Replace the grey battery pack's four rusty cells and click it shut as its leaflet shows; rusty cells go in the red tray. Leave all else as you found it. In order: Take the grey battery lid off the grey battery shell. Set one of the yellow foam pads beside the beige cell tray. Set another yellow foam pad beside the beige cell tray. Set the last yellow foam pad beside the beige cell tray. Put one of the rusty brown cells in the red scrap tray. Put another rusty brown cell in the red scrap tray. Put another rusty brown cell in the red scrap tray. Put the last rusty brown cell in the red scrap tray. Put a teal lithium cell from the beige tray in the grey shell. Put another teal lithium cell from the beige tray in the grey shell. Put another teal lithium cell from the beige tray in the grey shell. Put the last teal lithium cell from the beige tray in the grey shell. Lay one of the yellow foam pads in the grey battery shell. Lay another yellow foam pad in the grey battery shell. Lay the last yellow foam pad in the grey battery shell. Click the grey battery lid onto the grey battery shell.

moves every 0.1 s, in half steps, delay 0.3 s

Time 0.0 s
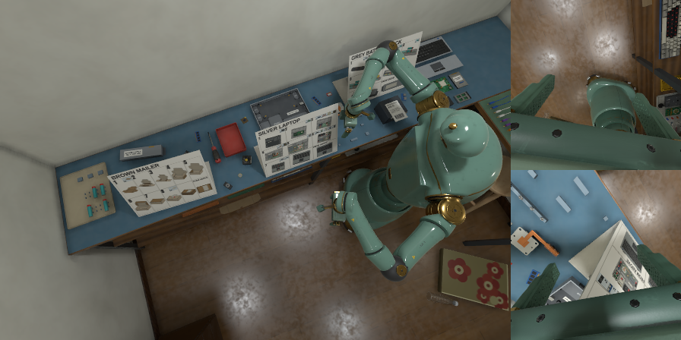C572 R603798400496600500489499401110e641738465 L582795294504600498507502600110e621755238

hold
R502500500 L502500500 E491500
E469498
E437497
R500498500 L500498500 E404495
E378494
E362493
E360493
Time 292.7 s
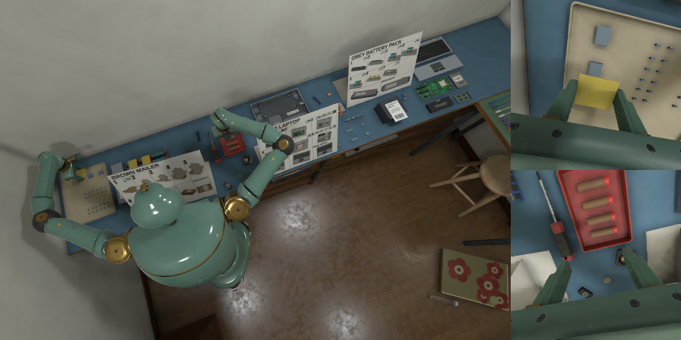C572 R461802388502600496594499533073e524746356 L270819352495600500536502407050e289754281

L579494529
L579494529e515482527
L580496527
L581500523
L580504521
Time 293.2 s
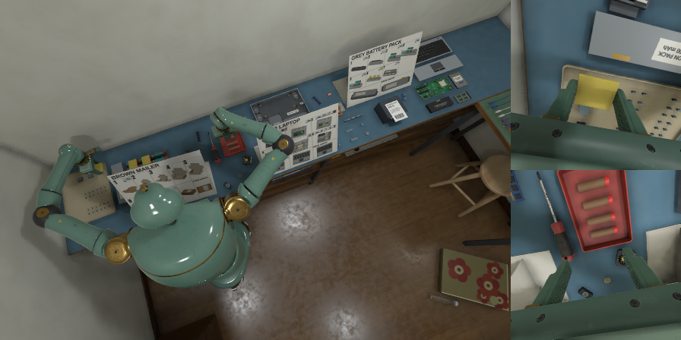C572 R461802388502600496594499533073e524746356 L292818359495600500537502407050e292750287

L580504521501502498500
L579500523
L581498523e528484539
L580498521500500500500
L581498519
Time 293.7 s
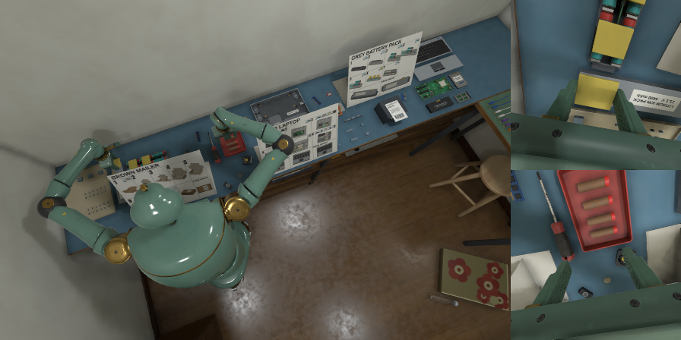C572 R461802388502600496594499533073e524746356 L315819365496600500536502407050e297748296

L580500521
L579504522
L581504523
L582502526e547494544
L582500528e552494544
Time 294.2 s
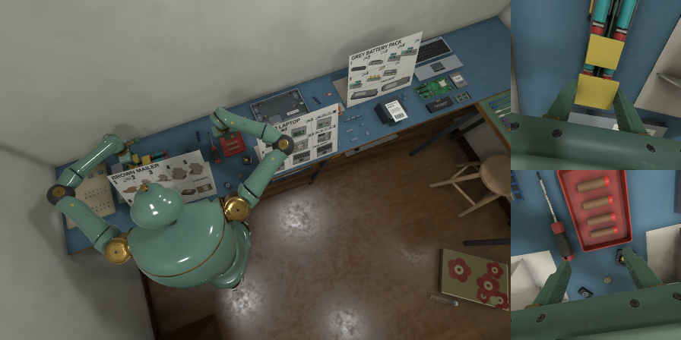C572 R461802388502600496594499533073e524746356 L335819370495600500536502407050e307745307

L577502528e552498542
L560504522
L541502516
L521498506
hold
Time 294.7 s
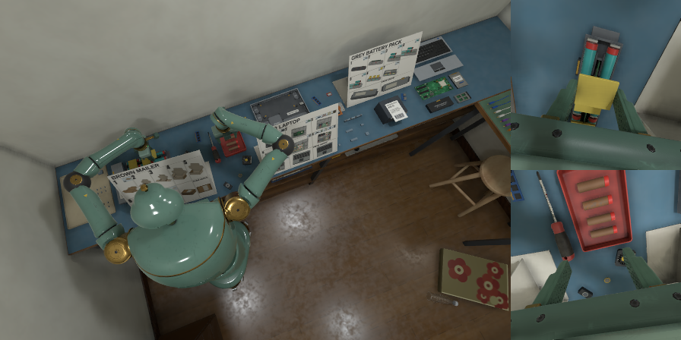C572 R461802389502600496594499533073e524747356 L357820378495600500536501407050e321744319

hold
hold
hold
Le513480501
Le525460501
Le530454501
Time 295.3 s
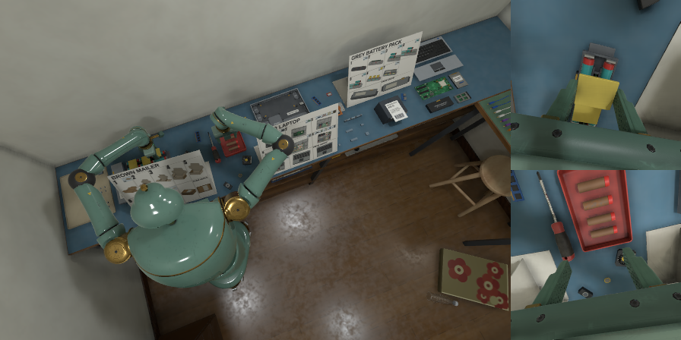C572 R461802388502600496594499533073e524747356 L359820378496600500536502407050e322745320

Le534458501
Le534462501
hold
hold
hold
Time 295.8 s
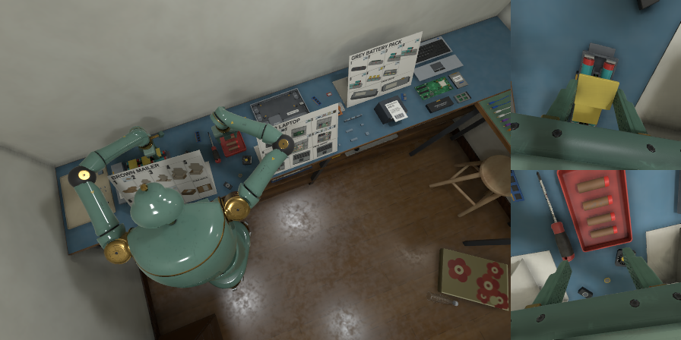C572 R461802389502600496594499533073e524746356 L359820378496600500536502407050e331734320

L500498500
hold
L501504498
L499516497
L499524497e487524506
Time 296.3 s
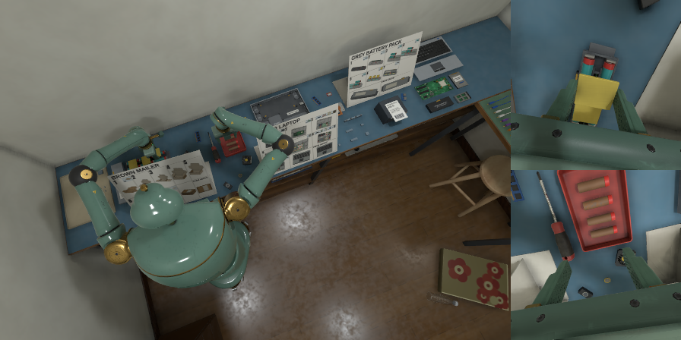C572 R461802388502600496594499533073e524746356 L359820378496600500536502407050e331733320

L499528497e479536505
L499526497e481532503
L499516497
hold
hold
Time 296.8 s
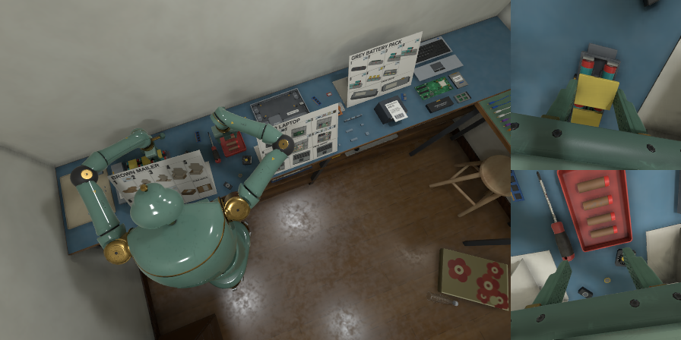C572 R461802388502600496594499533073e524747356 L358827378496600500536502407050e328740321

L500498500
hold
L499504502500502500500
L499508502e493516502
L499510502e489520500
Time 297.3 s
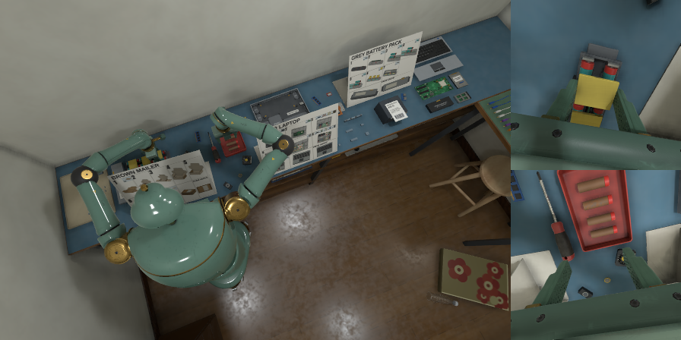C572 R461802388502600496594499533073e524747356 L358827378496600500536502407050e328740321

L500512500e491520501
L500512500e493518502
L502508501e495514502
hold
hold
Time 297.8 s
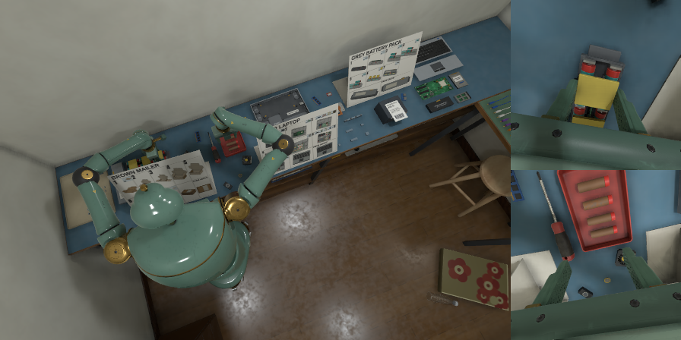C572 R461802388502600496594499533073e524746356 L358830379496600500535502406050e326745322

hold
L501500498
hold
hold
hold
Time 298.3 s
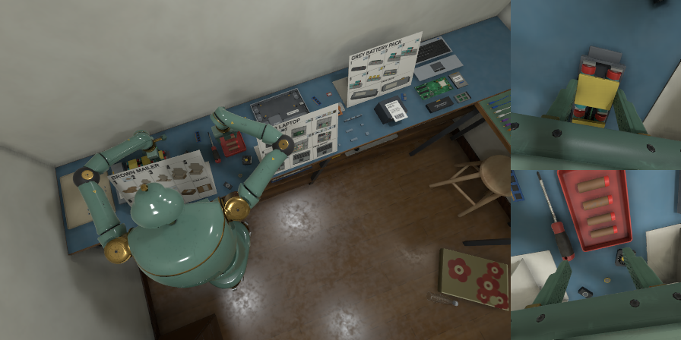C572 R461802388502600496594499533073e524747356 L359831379496600500535502406050e326746322

L501500498
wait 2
L501500498500500500514
L501500498500500500510
hold
L498498499
hold
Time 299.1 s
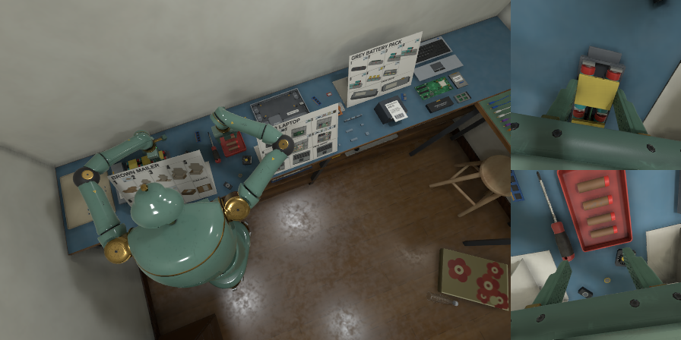C572 R461802388502600496594499533073e524747356 L359831378496600500535502406064e326746322

L501494498
L501488496e495500496
L501478498e493498495
L500472500500500500505e498490495
L499480502
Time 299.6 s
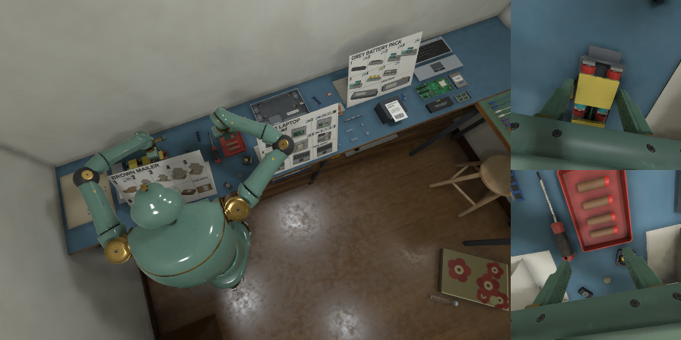C572 R461802389502600496594499533073e524746356 L359830378496600500535502406060e325746322

hold
L501498498500500500497
hold
hold
hold
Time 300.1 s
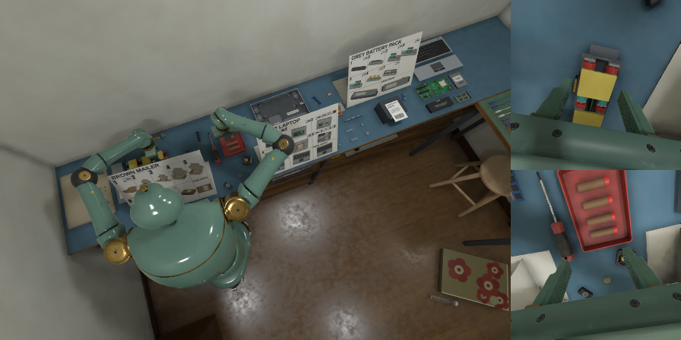C572 R461802388502600496594499533073e524746356 L359826378496600500535502406062e325745321

R491498507500506500505 L489482496
R481498516500514500506 L478466491
R469496524500524500500 L466460487500496500500e469488475
R460494531500530500505 L459462484500490500500e462492470
R455496534500532500500 L451474483500480500500
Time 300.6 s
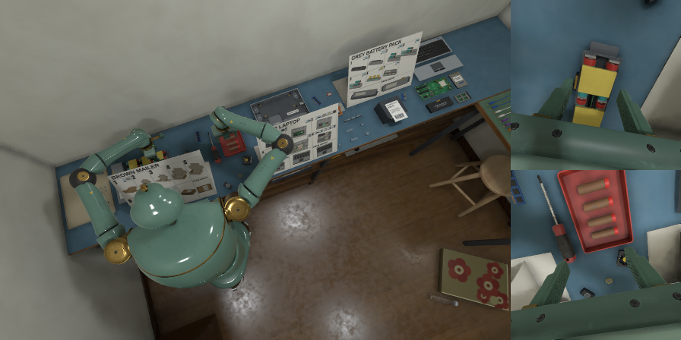C572 R459802390502600496596499528079e521746357 L356822378496600500535502406062e323742319

R455498534502532501504 L445488481500470500505
R458498531502532501500 L443494480500466500500
R461500528500532500500 L445496481500466500500e466508472
R460502521502532501500 L448500480498466499500e466512472
R457502511502530501503 L449504478498468499500
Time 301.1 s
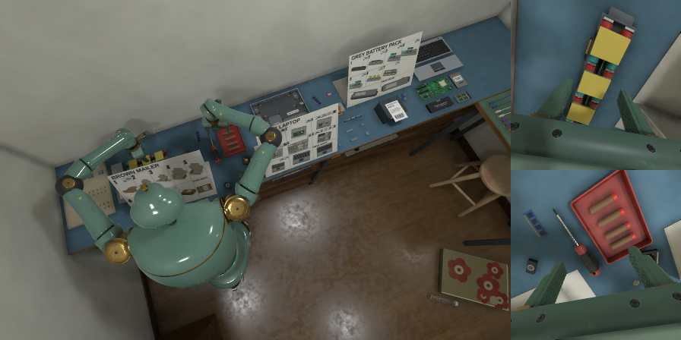C572 R448801399501600495600499498088e509745365 L342816373496600500554502416067e313740311

R456502502502530501500 L446500479499468502500
R455502493500532500500 L446496479499466502500e470510467
R454502486500532500500 L450496478500466500500
R455502484502532501500 L454498480500468500500
R457502483502532501500 L461498485500468500500e485504479
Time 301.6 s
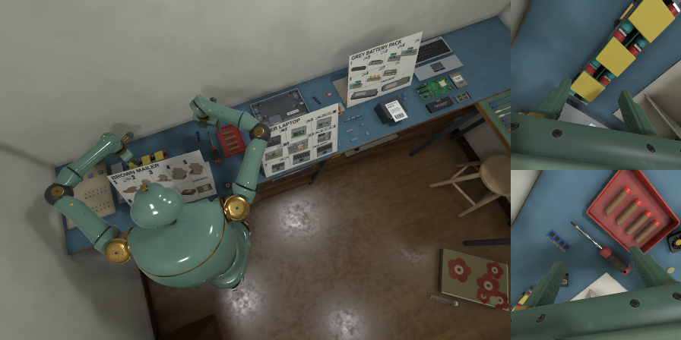C572 R434802401500600495593499464091e497745369 L326816366496600498580502441067e304742302

R459502484500532500505 L467498485500466500500e482512480
R457502483500532500500 L467500485499466502500e486508482
R455506482500530500500 L467502485499466502500
R456502481499530502497 L474498485500468500500
R460504476499532502500 L478500485500468500500
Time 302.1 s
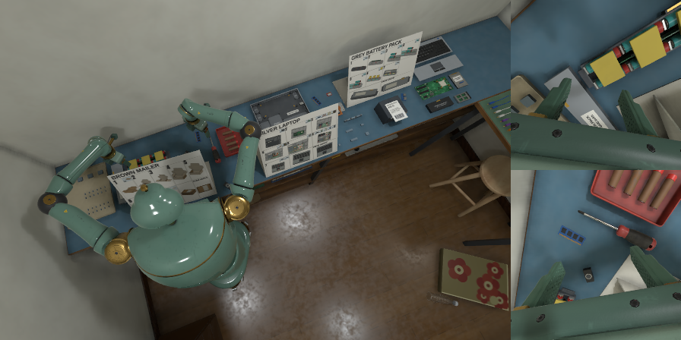C572 R421803396498600496578499437096e488747372 L315816362497600497595502469067e298744296

R459504478500532500500 L479502488500466500500
R456506481500532500500 L477502489500466500500
R453506482502532501500 L477502489500468500500
R453506484502530501500 L477502487500468500500
R452512481500530500505 L475502486500466500500
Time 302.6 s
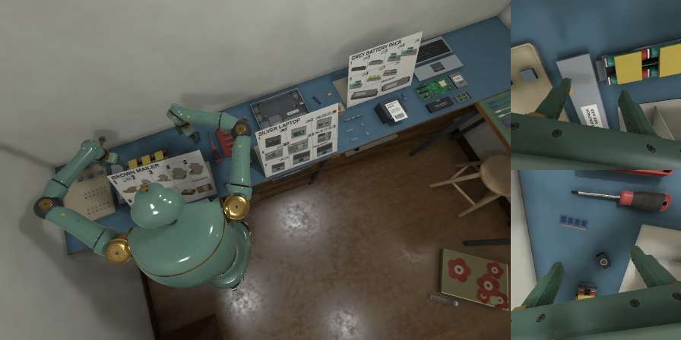C572 R408805390497600497555499416093e478748374 L309817357498600496600502501067e296743291

R452518479499530502500 L474504485500466500500
R456526481499520502500 L477508487500468500500
R463534484500508500497 L482512491500470500500
R471534486 L491520494500482500500
R478530489e488512497 L497522497e485542494
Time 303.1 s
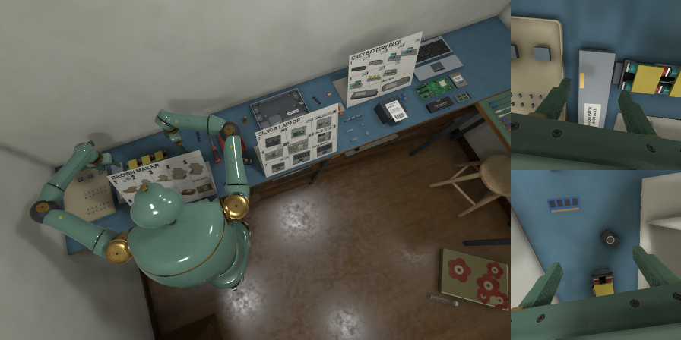C572 R396809386496600497534499406098e466752374 L303818354500600496595502530067e294743288

R488518493e490512498 L501514498
hold
hold
hold
hold
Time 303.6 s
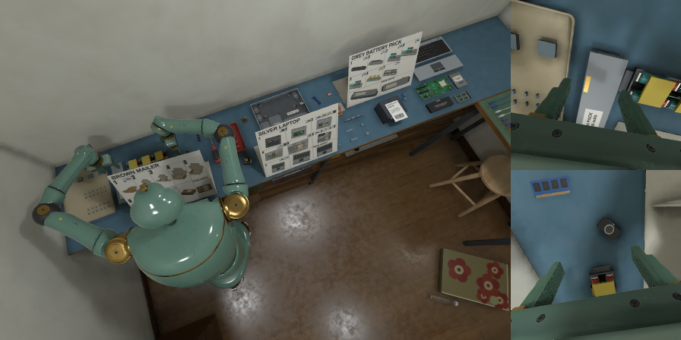C572 R390816384497600498533499406095e461756374 L302822353500600496593501538067e292749287

hold
L506504491
L510512485500500500503
L516518476
L521522469
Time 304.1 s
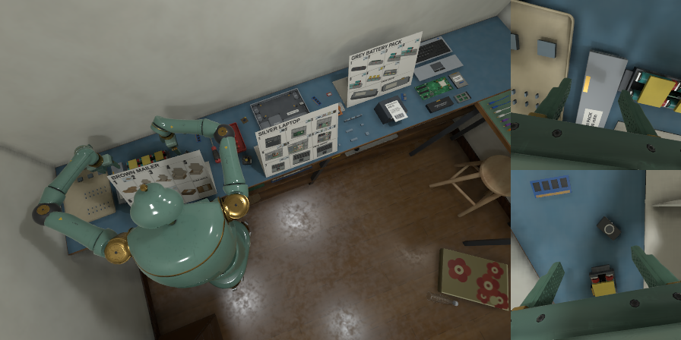C572 R390816384496600498533499406095e461756374 L303824352500600496593501537068e292749286

L522516466e488514476
L523510464e486520471
L521508463
L520510465
L515510472
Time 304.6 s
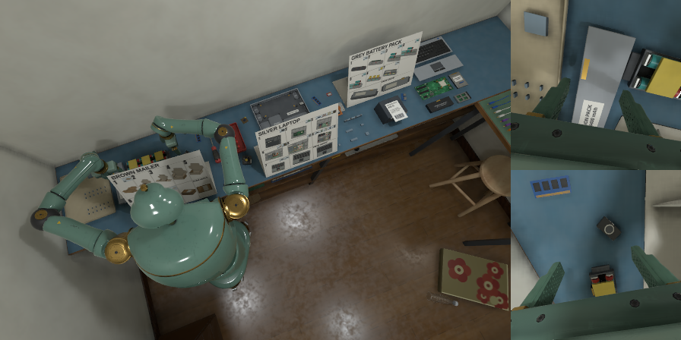C572 R390816384496600498533499406095e461757374 L308828345500600496593502537070e289752280

L510510480
L506508491
L503502497
hold
hold
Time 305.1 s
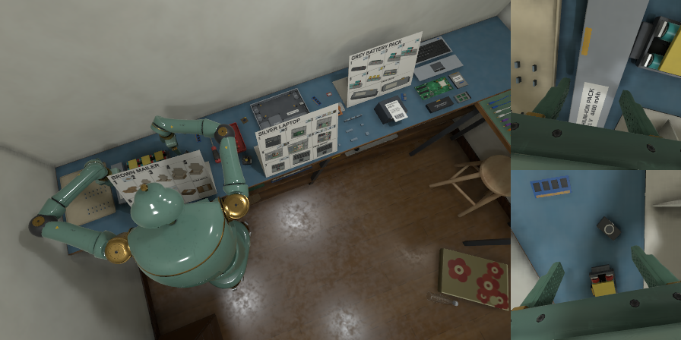C572 R390816384496600498533499406095e461757374 L311831338500600496593501537070e287754276

L498506499500498500500
L498514499500498500503
L499516497
L499514497500500500496
hold
L500502500
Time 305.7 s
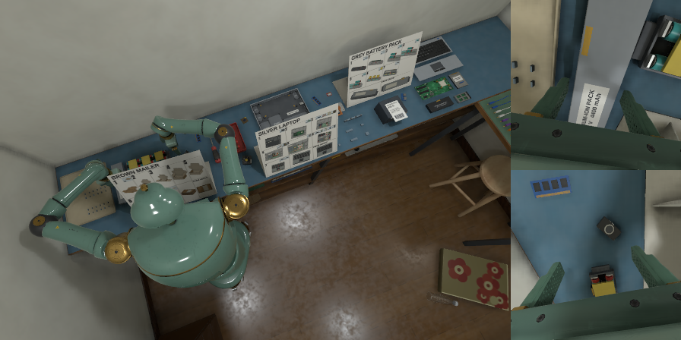C572 R390816384496600498533499406095e461757374 L311833338500600496592502538073e287755277

L500500500500500500460
L500498500500500500460
L501498498499500502490
L503498499502500501490
L503498499502500501490
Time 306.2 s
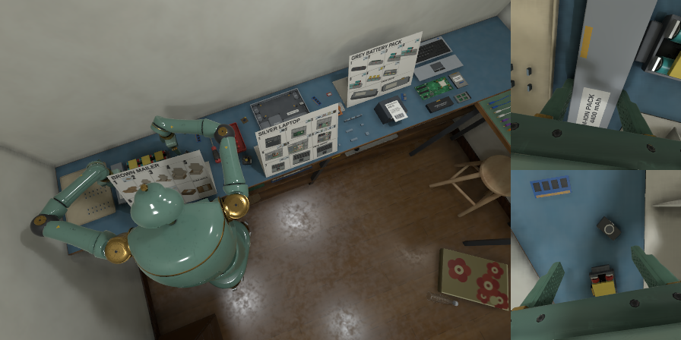C572 R390816384496600498533499406095e461757374 L311835338500600495592501538059e287755277

L501498498500500500500
L500500500
hold
hold
L498492499
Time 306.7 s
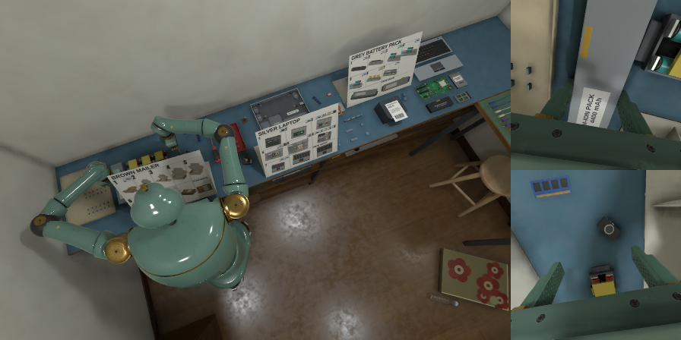C572 R390816384496600498533499406095e461757374 L311834338500600496592502538059e287755277

L498484499
L500474500
L499470504
L495474513
L491480522
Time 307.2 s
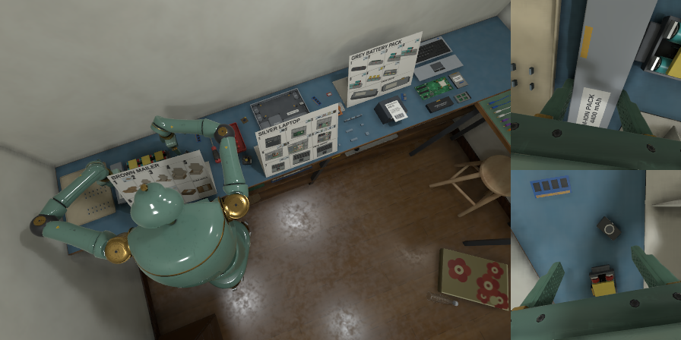C572 R390816384496600498533499406095e461757374 L310832338500600496592502538059e287754276

L489484523
L489486523
L490488520
L492490514
hold
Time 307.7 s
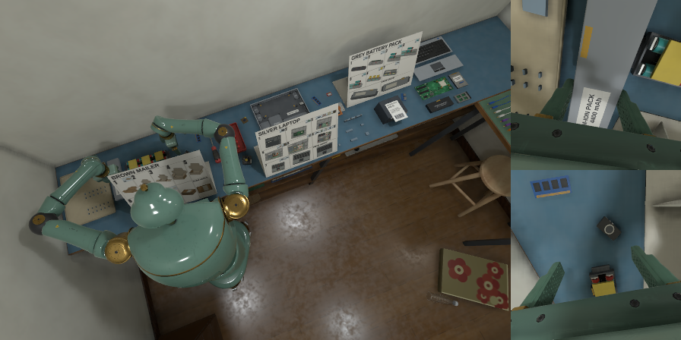C572 R390816384496600498533499406095e461757374 L308827343500600496592502538059e289752279

hold
hold
L499494508500506500500
L497490518500514500500
L496488526500524500500
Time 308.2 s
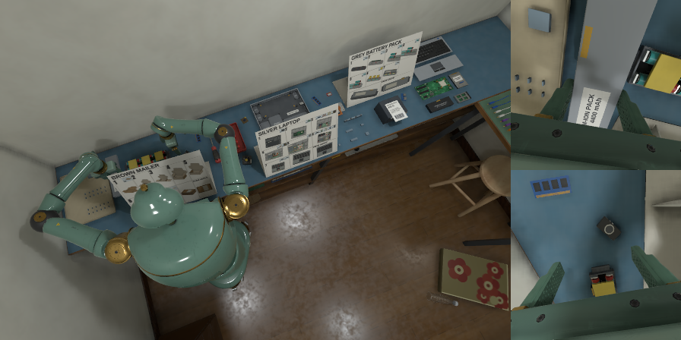C572 R390816384496600498533499406095e461757374 L307825346500600496593502538059e289752281

L495486528500530500500
L498488527502530501500
L504490523502530501500
L512492518499532502500
L516496515499532502500
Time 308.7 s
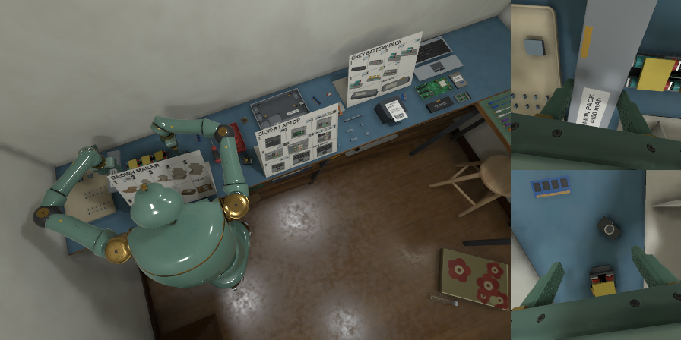C572 R390816384496600498533499406095e461757374 L306822354499600496599501514059e291752286

L519498512502532501500
L520498510500530500500
L520498508500530500500e508498514
L520498508500532500500e506498511
L520498508500532500500e506502511
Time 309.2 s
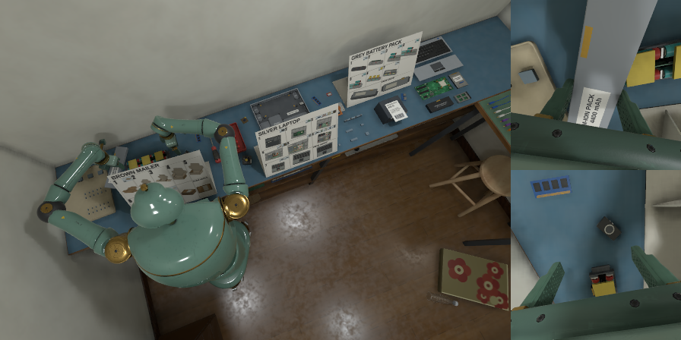C572 R390816384496600498533499406095e461757374 L309821358497600496599502486059e293753291

L520498508500532500500e505504510
L520498508501532498500e505504510
L521498506500530500500
L520496508500530500500
L521498506500532500500
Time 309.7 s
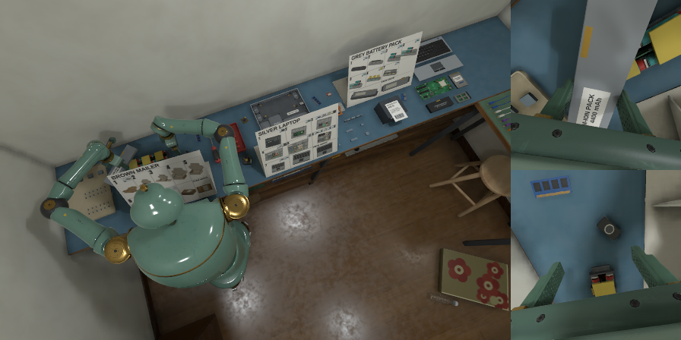C572 R390816384496600498533499406095e461757374 L315821361497600497588502453059e295754294

L520498508500532500500
L520498508500532500500
L520498508502530501500
L520498508502530501500
L522496509500532500500
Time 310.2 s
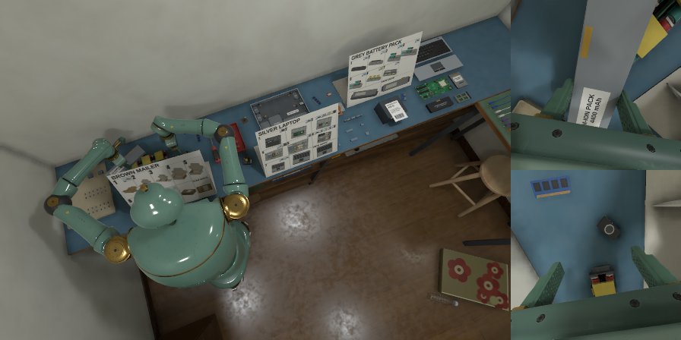C572 R390816384496600498533499406095e461756374 L320821364496600498572502431059e297755297

L524498509500532500500
L526498510500530500500
L528498511500530500500
L529498509500524500500
L533500509500516500500
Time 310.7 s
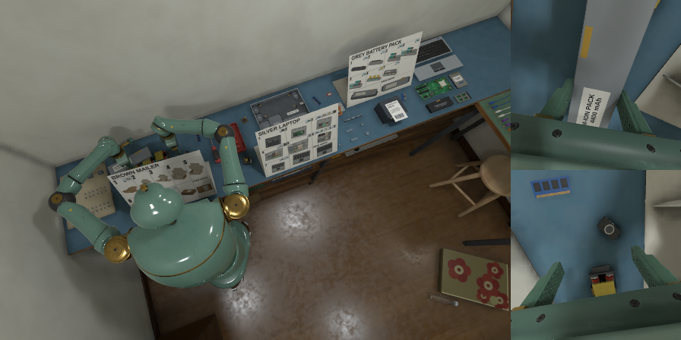C572 R390816384496600498533499406095e461756374 L327821368496600500546502411059e299757301

L542500512500508500500
L548500515
L542498514
L530498512
L515498506503500499500
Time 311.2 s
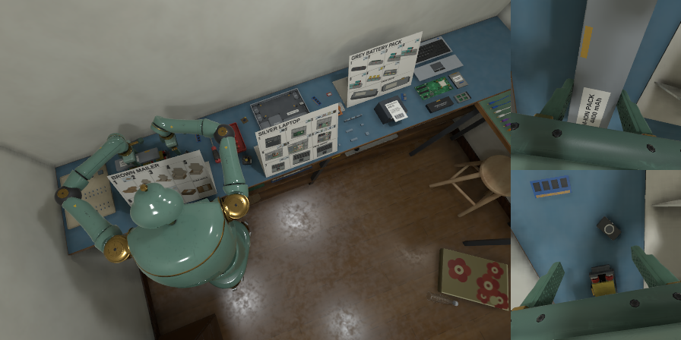C572 R390816384496600498533499406095e461756374 L338821371495600500536502407059e304757308

hold
hold
L501498498e504490501
Le509470504
L501498498500502500500e515452506
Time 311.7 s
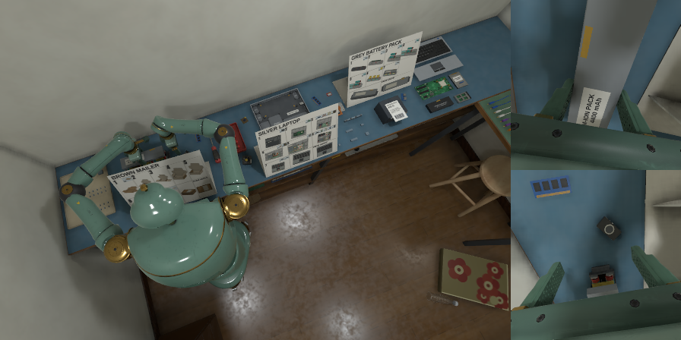C572 R390816384496600498533499406095e461756374 L341821372496600501536502407059e306757310

L501498498e519446505
Le522446504
Le529448507
Le529448507
Le540438507
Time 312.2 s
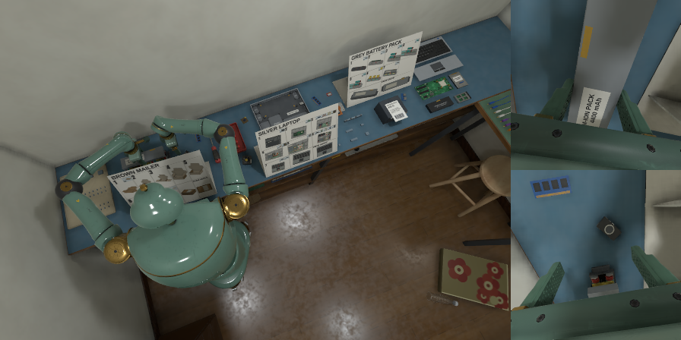C572 R390816384496600498533499406095e461756373 L341821372496600501535502406059e310745311

hold
hold
hold
hold
L501498498
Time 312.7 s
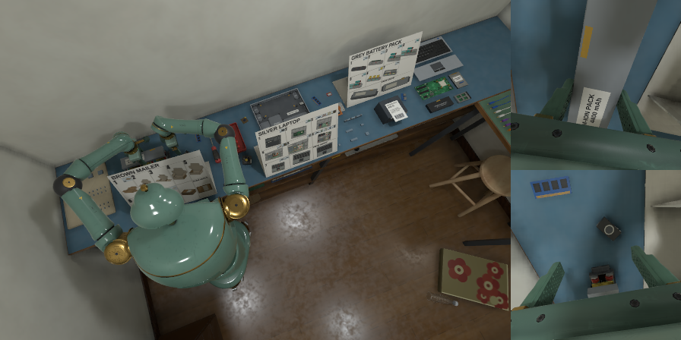C572 R390816384496600498533499406095e461756373 L341821372496600501535502406059e316736312

L501500498
L501504498
L501508498e495512502
L500510500500498500500e492520503
L500514500e492522503
L501516498e492522503
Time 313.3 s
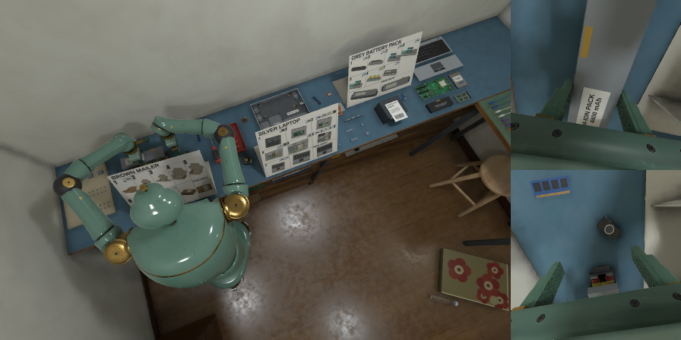C572 R390816384496600498533499406095e461756373 L341822372496600501535502406059e315738312

L501514498e493518502
L501512498e493518502
L500508500e494514500
hold
L501498496
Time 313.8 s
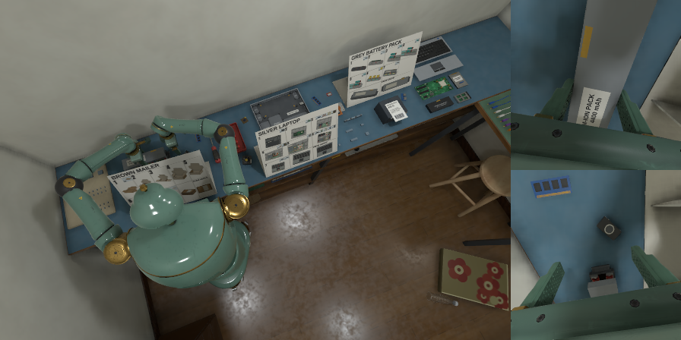C572 R390816384496600498533499406095e461756373 L341826372496600501536502407059e313743312

hold
hold
L500502500
L503504499e494514500
L503504499e493518502
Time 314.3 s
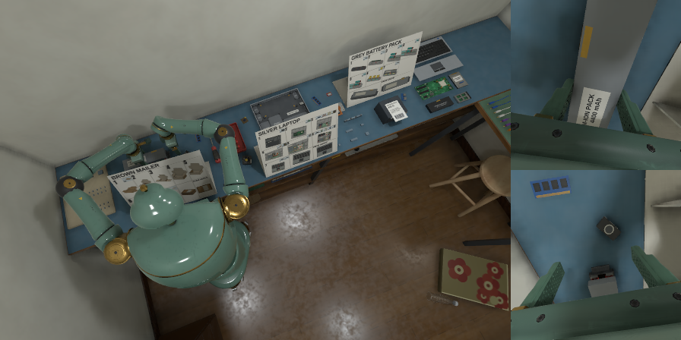C572 R390816384496600498533499406095e461756373 L341827372496600501536502407059e313744312

L500502500e496512500
L500500500e497508501
L503502499
L503506499
L503506499
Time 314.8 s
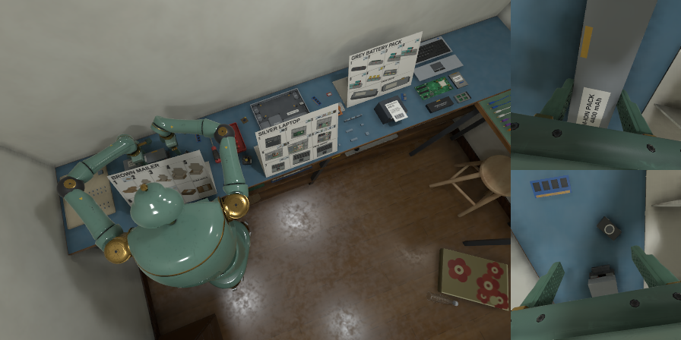C572 R390816384496600498533499406095e461756374 L341828372496600501536502407059e311747312

L503506499
hold
hold
hold
hold
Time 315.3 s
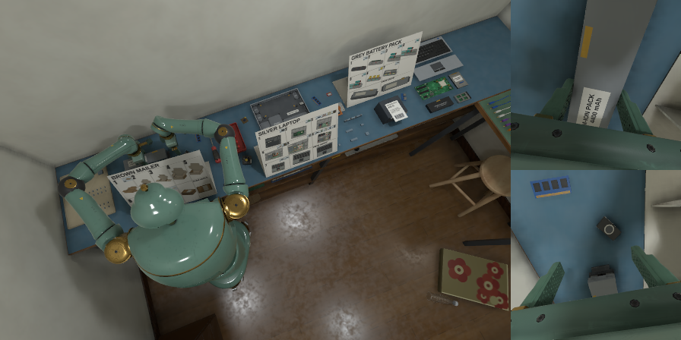C572 R390816384496600498533499406095e461757374 L341829373495600501535503407059e312747313

L501498498
L501492498
L501488498499500497500
L501486498
L500490500496500499500
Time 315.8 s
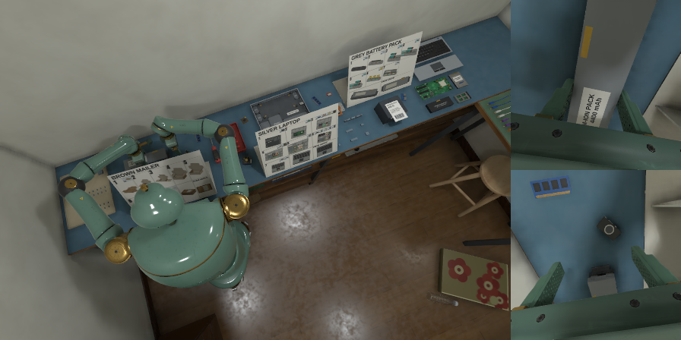C572 R390816384496600498533499406095e461757374 L342829373496600501536502407059e311747312

L499496502491500496500
L499498504489502496500
L499498504491502496500
hold
L502498501
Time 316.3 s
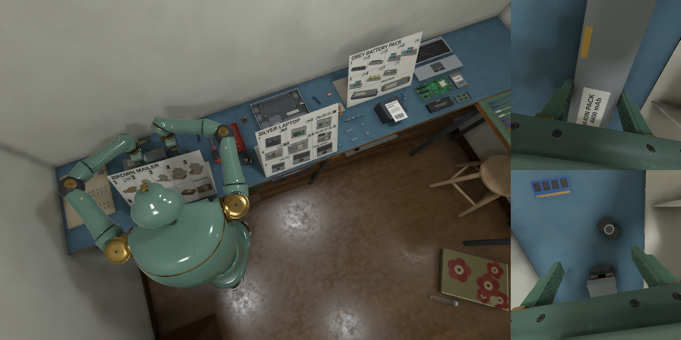C572 R390816384496600498533499406095e461757374 L341827373498600496535497407059e313748314

L502498501500500500500
L500498500
hold
Le513480505
Le525462508
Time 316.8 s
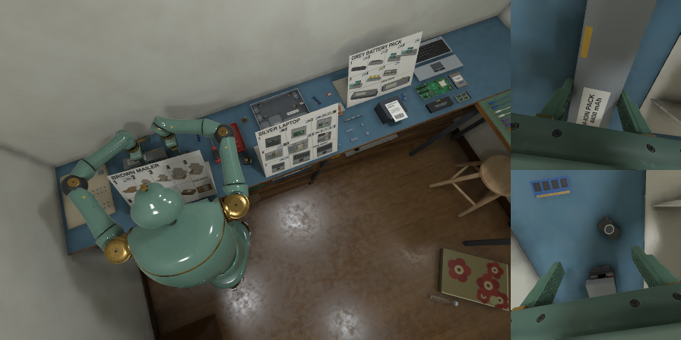C572 R390816384496600498533499406095e461757374 L341827374499600492535493406059e313749315

Le529456507
L501498498e531462510
Le529464507
hold
hold
